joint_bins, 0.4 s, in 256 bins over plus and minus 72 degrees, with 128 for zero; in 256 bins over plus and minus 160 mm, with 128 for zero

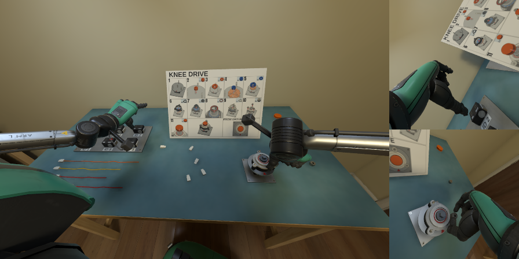R joints 112 35 -113 122 62 -93 125, 445 -107 69, -1 -1 -100, 81 -59 -1, 7, tips 17 31 107, 18 60 107, 6 46 63, -10 43 56, -22 42 51. L joints 54 114 -76 134 -31 -34 102, 459 437 132, 63 32 -70, -77 24 -59, 69, tips 15 12 123, 15 -101 125, 7 -43 75, -10 -40 66, -21 -39 60. Torso joints 244. Base. Head 22 36. Camera 135 35 452, 67 30 -68, 37 -93 -5

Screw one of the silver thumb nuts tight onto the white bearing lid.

137 158 117 138 118 188 42 22 128 127 128 128 128 128 128 128 128 128 128 128 128 128 128 128 129 128 128 128 129 128 185 128 128 128 128 128 128 128 128 128 128 128 128 128 128 128 126 128 128 128 128 128
